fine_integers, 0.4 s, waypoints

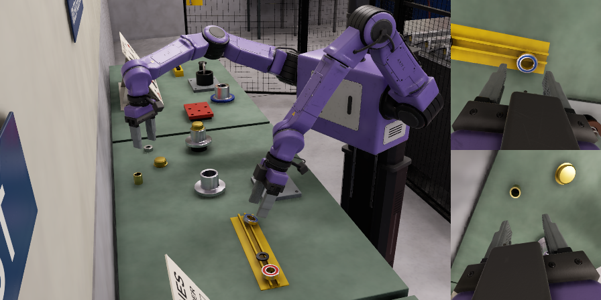R 623 -324 151, 0 0 -100, -94 -35 0, 55. L 503 76 56, 36 -15 -92, -41 -91 -1, 64. Base. Camera 1215 911 766, -53 -73 -44, -80 60 -4
62309,-32414,15106,-25816,17865,82,5500,50306,7614,5648,29381,-6326,5997,6374,0,0,0

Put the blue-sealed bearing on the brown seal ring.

62311,-32397,15104,-25818,17866,84,5500,51958,6635,2231,29281,-6307,6075,6374,1,0,-1
